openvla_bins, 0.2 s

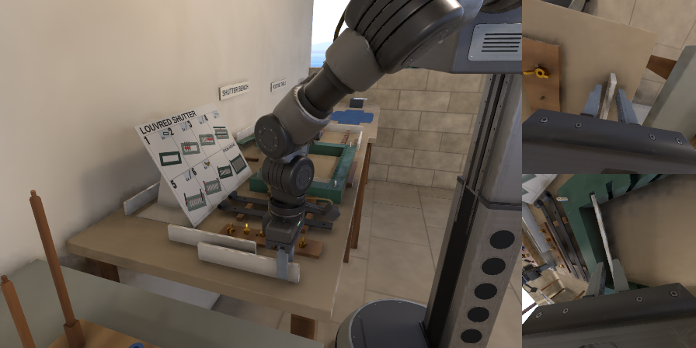R 146 -52 1105, -20 96 -20, 29 25 92, 15. L 50 190 652, 1 93 36, -35 34 -87, 27. Base. Camera 446, 0 -93 -37

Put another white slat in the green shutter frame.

128 128 128 128 128 128 34 128 128 128 128 128 128 0 128 128 128
